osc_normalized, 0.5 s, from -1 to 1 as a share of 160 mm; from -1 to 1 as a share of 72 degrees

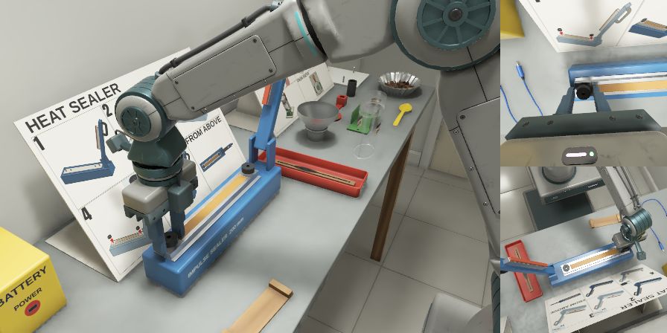R 561 104 93, 0 0 -100, 2 -100 0, 35. Camera 204 443 544, 43 -71 -55, -85 -52 0

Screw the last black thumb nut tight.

[-0.006, 0.000, -0.002, -0.003, 0.005, -0.550, 0.72]
